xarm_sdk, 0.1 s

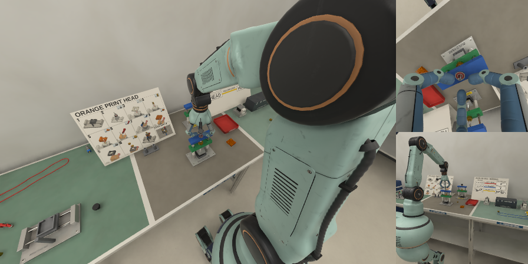R 389 -51 185, 1 -1 -100, 87 50 1, 29, tips 0 -23 131, 19 10 131, -19 10 131. Base. Head -31 48. Camera 41 169 652, 57 -34 -74, -52 -86 0
arm.set_servo_cartesian([389.5, -51.1, 184.7, 179.7, 0.9, 119.7])
arm.set_gripper_position(171)
arm.move_thumb(0.0, -23.4, 131.4)
arm.move_index(19.1, 10.1, 131.1)
arm.move_middle(-19.2, 10.3, 131.1)
base.move(0.0, 0.0, 0.0)
head.move(-31.0, 48.0)

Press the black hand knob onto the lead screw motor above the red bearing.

arm.set_servo_cartesian([402.3, -23.5, 205.6, 177.5, 2.3, 123.1])
arm.set_gripper_position(245)
arm.move_thumb(0.0, -28.5, 132.3)
arm.move_index(24.4, 14.1, 132.1)
arm.move_middle(-24.5, 13.9, 132.1)
base.move(-0.1, -0.1, 0.0)
